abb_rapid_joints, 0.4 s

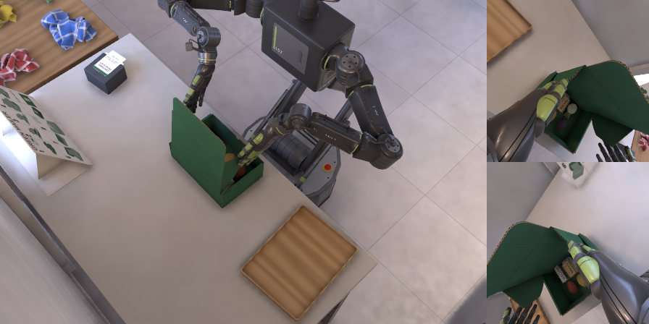R joints 92 50 -78 130 68 -65 166, 449 -35 1048, 27 90 -34, 56 -43 -71, 30, tips 55 104 75, 27 144 97, 4 154 102, -18 145 97, -40 123 85. L joints 75 63 -58 127 81 -64 139, 456 120 1048, 20 -92 -33, -59 -38 71, 28, tips 55 -104 75, 26 -142 98, 5 -152 105, -18 -147 96, -39 -121 88. Torso joints 358. Base. Camera 1124 794 2506, -36 -35 -87, -72 70 1
T_ROB_R: MoveAbsJ [91.9,49.6,-77.9,129.6,68.2,-65.1,165.7], vmax, fine, tool0;
T_ROB_R: g_MoveTo 30.2;
T_ROB_R: Set_thumb [55.1,103.7,74.6];
T_ROB_R: Set_index [27.5,144.0,96.7];
T_ROB_R: Set_middle [4.2,153.8,101.5];
T_ROB_R: Set_ring [-17.7,144.6,97.0];
T_ROB_R: Set_little [-40.1,122.6,85.0];
T_ROB_L: MoveAbsJ [74.5,63.5,-58.3,126.5,81.1,-64.1,139.0], vmax, fine, tool0;
T_ROB_L: g_MoveTo 28.2;
T_ROB_L: Set_thumb [55.4,-103.8,74.8];
T_ROB_L: Set_index [26.3,-142.3,97.8];
T_ROB_L: Set_middle [5.4,-151.5,104.6];
T_ROB_L: Set_ring [-17.9,-146.8,95.6];
T_ROB_L: Set_little [-39.5,-121.1,87.6];
Set_torso [358.0];
Set_base [0.0,0.0,0.0];

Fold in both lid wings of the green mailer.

T_ROB_R: MoveAbsJ [89.6,52.2,-77.6,131.7,67.5,-61.9,165.3], vmax, fine, tool0;
T_ROB_R: g_MoveTo 29.3;
T_ROB_R: Set_thumb [55.7,103.7,74.3];
T_ROB_R: Set_index [25.5,143.0,97.6];
T_ROB_R: Set_middle [4.2,153.6,101.7];
T_ROB_R: Set_ring [-17.8,144.7,96.8];
T_ROB_R: Set_little [-39.9,122.3,85.7];
T_ROB_L: MoveAbsJ [72.1,66.0,-57.7,127.7,83.5,-60.6,136.5], vmax, fine, tool0;
T_ROB_L: g_MoveTo 30.4;
T_ROB_L: Set_thumb [55.5,-104.2,75.0];
T_ROB_L: Set_index [26.3,-143.5,96.9];
T_ROB_L: Set_middle [3.6,-155.5,97.5];
T_ROB_L: Set_ring [-18.0,-147.1,95.5];
T_ROB_L: Set_little [-40.1,-122.9,84.9];
Set_base [0.0,-0.1,0.0];
